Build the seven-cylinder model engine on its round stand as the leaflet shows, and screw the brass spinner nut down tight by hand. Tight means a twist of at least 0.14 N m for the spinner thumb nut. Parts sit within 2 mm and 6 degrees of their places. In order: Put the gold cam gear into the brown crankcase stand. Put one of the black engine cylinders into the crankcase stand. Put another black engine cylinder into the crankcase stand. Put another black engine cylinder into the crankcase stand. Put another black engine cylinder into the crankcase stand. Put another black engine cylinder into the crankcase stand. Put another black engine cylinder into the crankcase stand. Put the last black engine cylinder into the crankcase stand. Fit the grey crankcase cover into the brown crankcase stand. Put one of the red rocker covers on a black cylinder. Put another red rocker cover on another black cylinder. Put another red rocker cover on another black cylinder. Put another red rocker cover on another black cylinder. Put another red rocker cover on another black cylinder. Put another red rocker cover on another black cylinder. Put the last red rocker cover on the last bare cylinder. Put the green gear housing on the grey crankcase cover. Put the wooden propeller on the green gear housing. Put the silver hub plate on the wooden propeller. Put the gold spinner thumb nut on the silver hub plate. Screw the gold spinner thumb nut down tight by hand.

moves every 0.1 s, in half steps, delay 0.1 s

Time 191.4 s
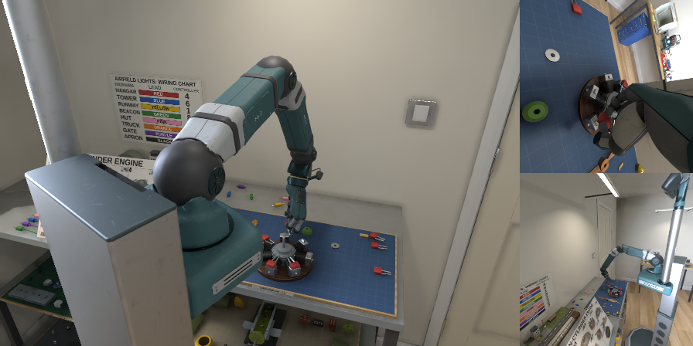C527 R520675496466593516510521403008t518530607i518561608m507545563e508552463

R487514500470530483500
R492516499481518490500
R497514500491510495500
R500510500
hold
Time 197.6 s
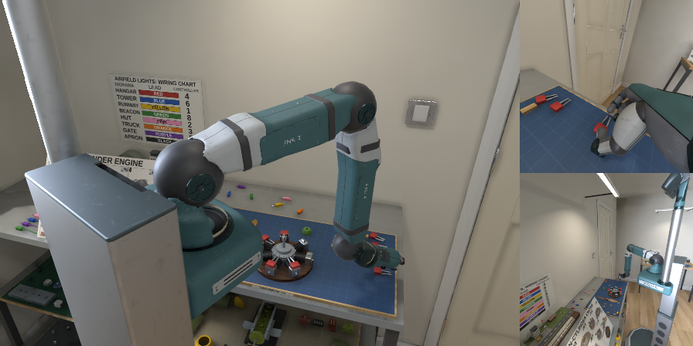C527 R586685463507584554600498490021t517522606i517572607m507544574e545556430

R499518508
R499524508500498500500
R498528507
R499528506
R498524501
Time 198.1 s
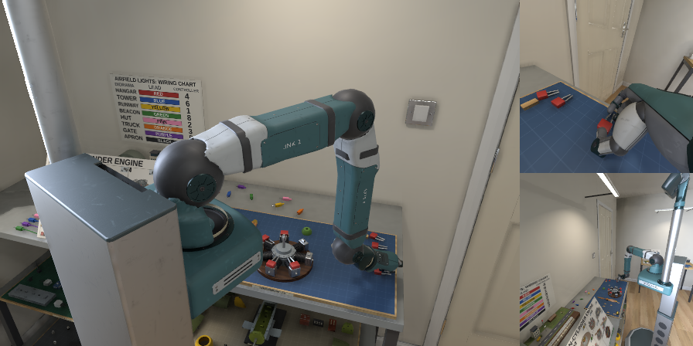C527 R586690465507584554600498491021t517522606i517572607m507544574e545561431

R500514500
R500506500
hold
hold
R500502500t501511500i501489501
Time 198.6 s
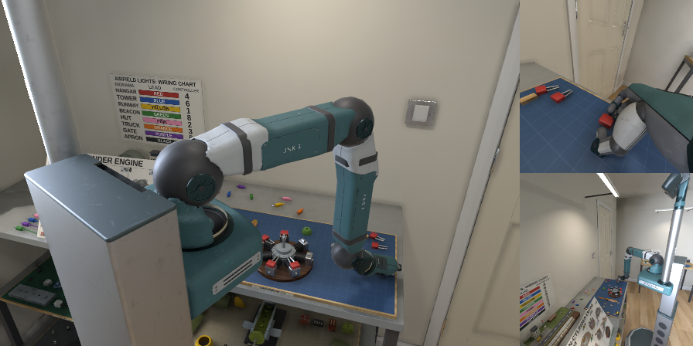C527 R586693465507584555600498492020t517522606i517571607m507544574e545564431

Rt501512500
Ri501489501
Rt500506500i500498501
Rt499495498i500499499
Rt500498498i501497498m500500497
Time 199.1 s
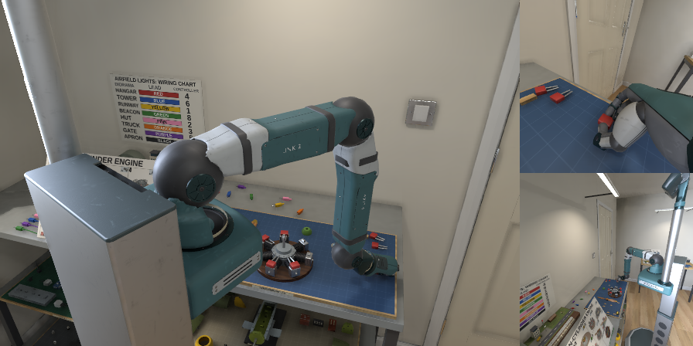C527 R586693465507584555600497491008t517530608i518562608m507544574e545564431

Rt500500497i501494497
Ri501495498m500500497
Rt501505499i501494499m500500497
Rt501504499i501495499m500500497
Rt500502499i500496499m500500497
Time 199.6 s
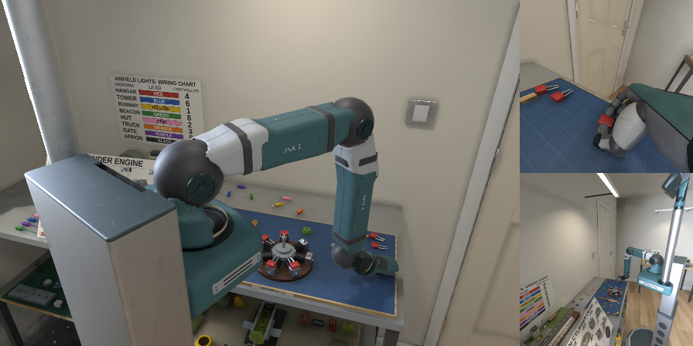C527 R586693465507584554600498491008t517529606i518560607m507544570e545565431

Rm500500497
Rt500502498i501495498m500500497
Rt500503498i501494498m500500497
R500496500t500502498i501495498m500500497
R500488500t499500499i500497499m500501498
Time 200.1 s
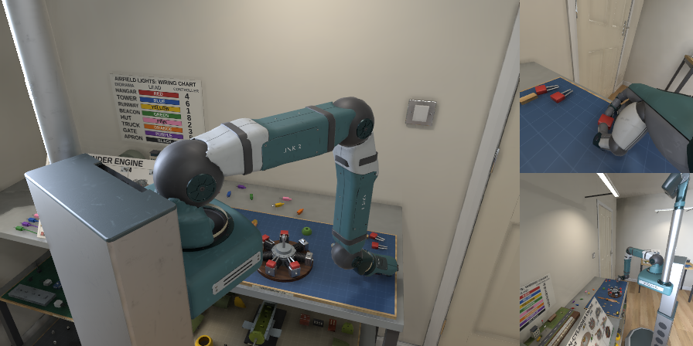C527 R586693465507584554600498491008t518530607i518561607m507544565e545564431

R498476501498498501500
R497460503493494501500m500500501
R489452506484484500500t500501499
R482454510472472500500m500500502
R473466514457458501500
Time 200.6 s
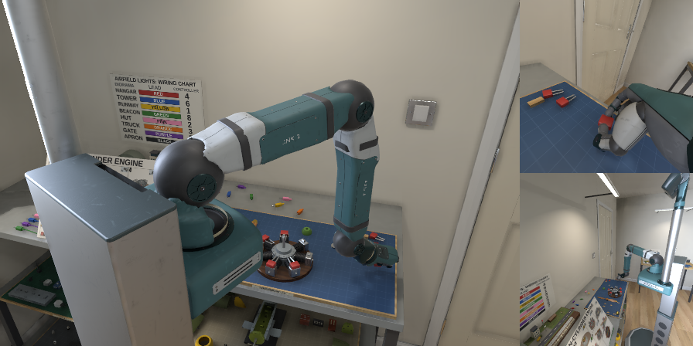C527 R585686466504586550600497496008t517529606i518560607m507544565e544556431

R467478519447444502500t500502499i500496499
R461488522443432503500i501496498m500500499
R459492523443426506500t500503499i501495498m500500498
R459492523445422506500t500504498i501494497
R459492523449420508500m500501498
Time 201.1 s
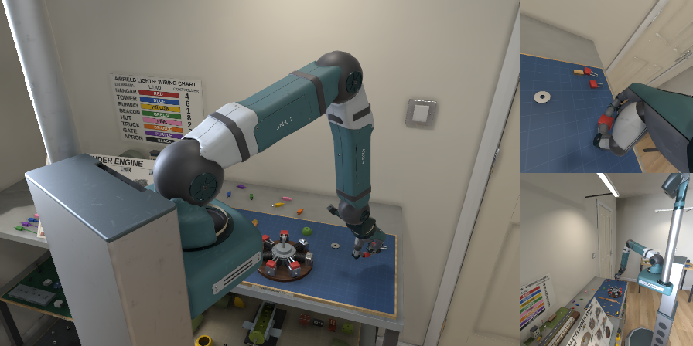C527 R575681468488599500586511550008t517529607i518560608m507544564e538543435

R457494523452416508500t500504497
R457492523455414511500
R458492524459412513500
R458494521463412515500
R458496521466410518500
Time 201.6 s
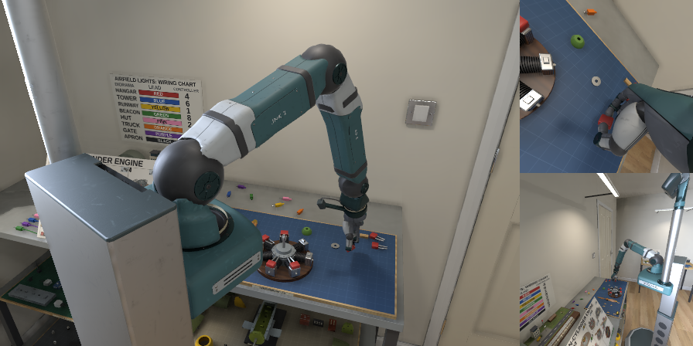C527 R566679471496591458536541584008t517530607i518561608m507545563e531541442

R458496521467408519500
R457496520471408521500
R457494520473410524500
R457494517476410527500
R458494519478410531500
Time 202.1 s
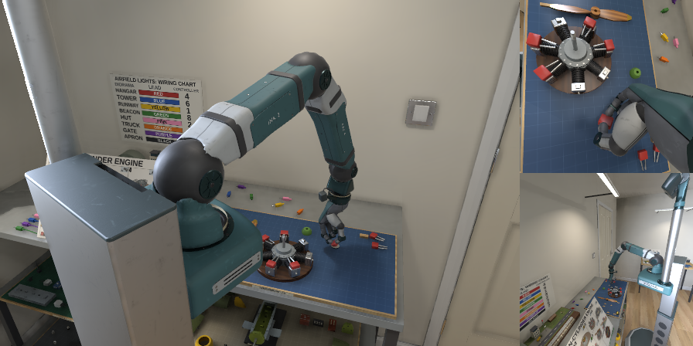C527 R555677477527578443454562563008t517530607i518561608m507545563e525546450

R459496516481412534500
R459494516482414538500
R459496516485416541500
R458494519486416545500
R460494517488420549500
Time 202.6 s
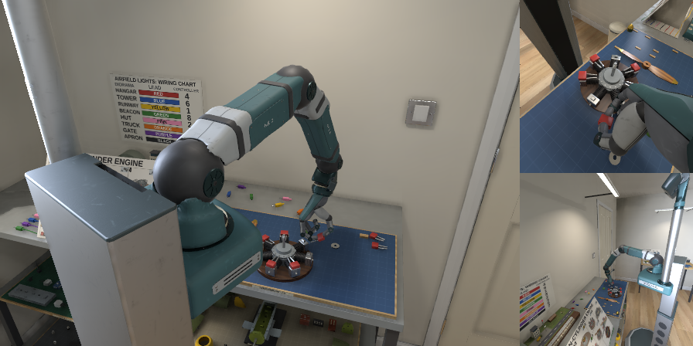C527 R545676482540582459410544499008t517531607i518561608m507545563e519554458

R461496516489424550500
R463500515491434549500
R469506513493446545500
R476510509495462532500
R487512506498478520500
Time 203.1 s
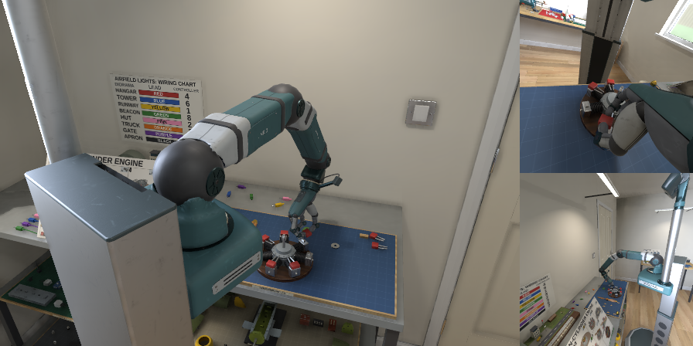C527 R535676486524593472417504444008t517530607i518561608m507545563e514566463

R494510502499490508500t499501498
Rt499499499i501495498
Rm500499501
Ri501496498m500499502
hold
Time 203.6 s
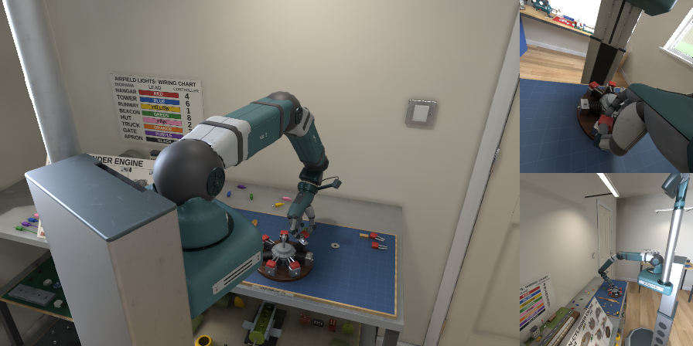C527 R534678487520594473421499439009t517529606i518560608m507545563e513570463

R500502500m500500502
R499508498
R499512496499502498500i500498499m500500502
R499514496
R500514497499502498500
R500510500
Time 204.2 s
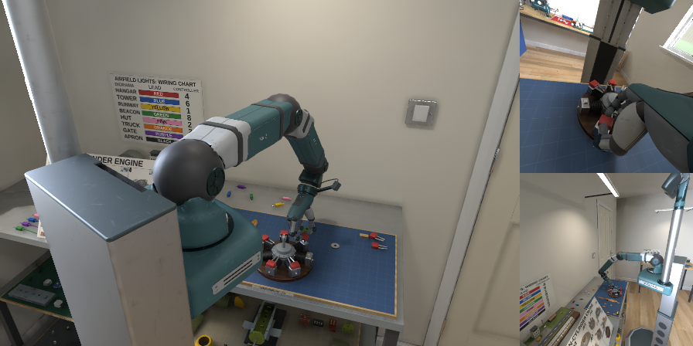C527 R533680486520594472420499440009t517529606i518560607m507544567e513572463

R500508500
R499508498
R500508500
R498508501
R497506503
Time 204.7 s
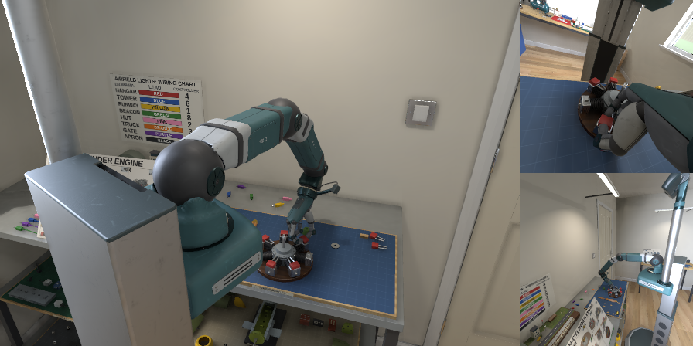C527 R533682486520594471420499440009t517529606i518560607m507544567e513575463

R497506503
R498506501i501497498
Rt500502499i501496498m500500499
R500504500m500500498
Rt500503499m500500497
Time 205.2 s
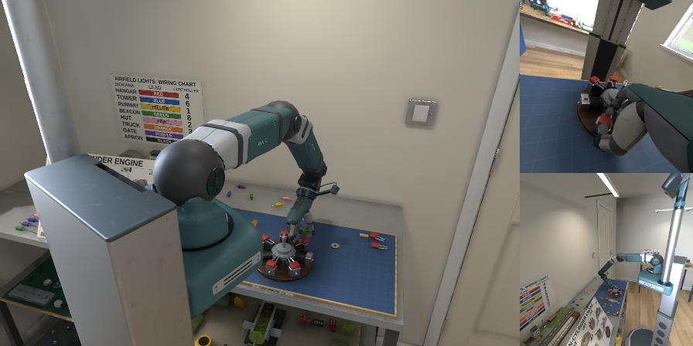C527 R533683486521594471420499440009t517528606i519560607m507544567e512576463

Ri501495498
Rt500501499i500497499m500500499
Rt500499500i500499500m500500502
Rt500497500i500502500
Rt499495501i499504500
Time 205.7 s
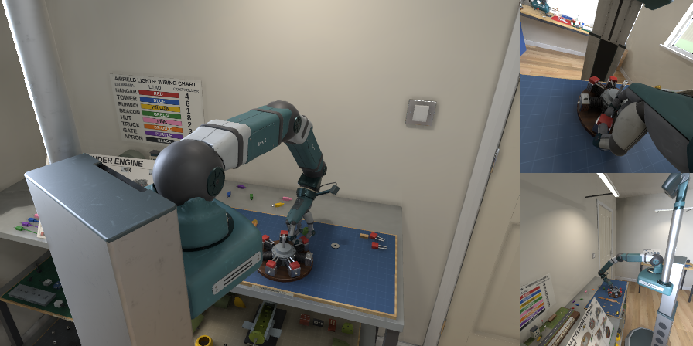C527 R533683486521594471420499440008t517529607i519560607m507544564e512576463

Rt499493499i499511500m500500502
Rt499495500i498512501m500499505
R500500500t500498499i498511501m500500506
Ri498507501m500500505
Ri499504501m500500504
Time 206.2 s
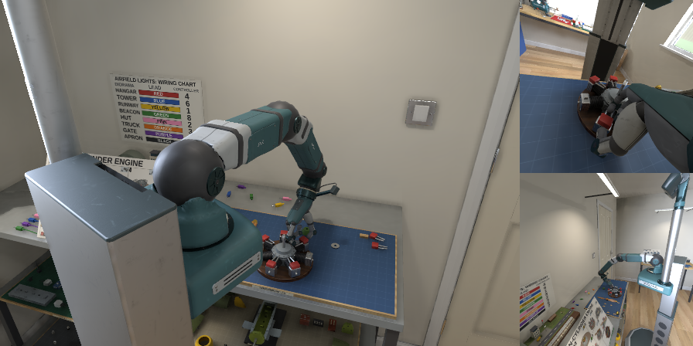C527 R533684486521594471420499440021t516522606i517572607m507544570e512576463

R500500500
Ri500500501
hold
R500496500i500499501
R500490500i500498501
R507484502503506495500i500498500
